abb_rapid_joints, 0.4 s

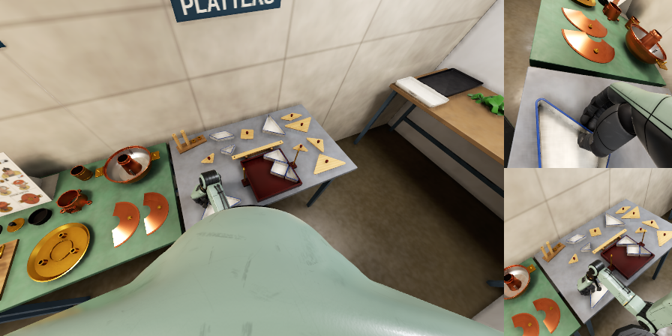R joints -26 2 100 17 -88 -48, 433 235 843, -7 -25 -97, 25 93 -26, 18, tips 19 37 148, 31 74 150, 8 75 150, -13 48 80. Torso joints 750. Base. Camera 99 -1 1716, 54 -1 -84, -1 -100 0
MoveAbsJ [-25.7,2.5,99.9,16.7,-87.8,-48.0], vmax, fine, tool0;
g_MoveTo 17.9;
Set_thumb [19.1,37.4,148.3];
Set_index [30.5,74.1,149.6];
Set_middle [8.4,74.6,149.9];
Set_ring [-13.4,48.4,79.5];
Set_torso [750.2];
Set_base [0.0,0.0,0.0];

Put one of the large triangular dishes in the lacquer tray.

g_MoveTo 7.6;
Set_thumb [19.1,42.5,148.4];
Set_index [30.5,68.9,149.7];
Set_middle [8.4,67.6,149.9];
Set_ring [-13.4,48.4,79.6];
